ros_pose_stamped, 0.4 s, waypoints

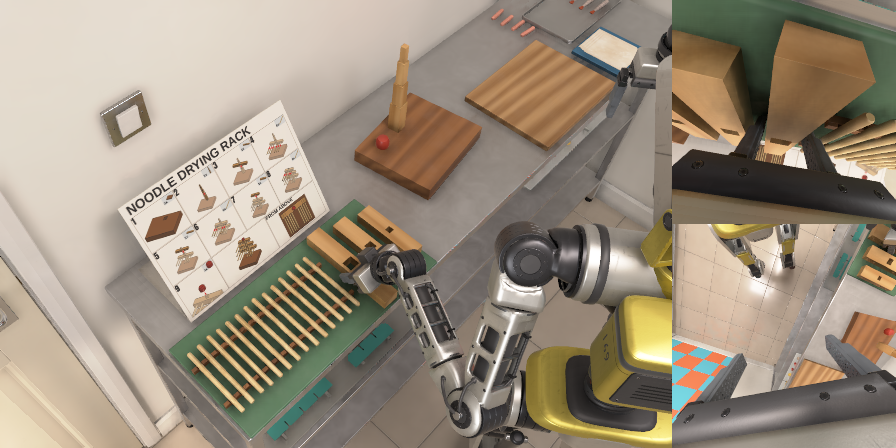R 340 29 445, 0 0 -100, 0 100 0, 110. L 195 513 27, 37 53 -77, -82 57 0, 49. Base. Camera -570 426 1253, 58 10 -81, 17 -99 0
right_pose: {position: {x: 0.3401, y: 0.0287, z: 0.4449}, orientation: {x: 0.000, y: 1.000, z: 0.000, w: 0.000}}
right_gripper: {position: 0.1100}
left_pose: {position: {x: 0.1954, y: 0.5130, z: 0.0272}, orientation: {x: -0.436, y: 0.833, z: 0.157, w: 0.303}}
left_gripper: {position: 0.0486}
base: {forward: 0.0000, left: 0.0000, turn_left: 0.000}

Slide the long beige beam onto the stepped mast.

left_pose: {position: {x: 0.1953, y: 0.5131, z: 0.0277}, orientation: {x: -0.432, y: 0.833, z: 0.158, w: 0.306}}
left_gripper: {position: 0.0295}
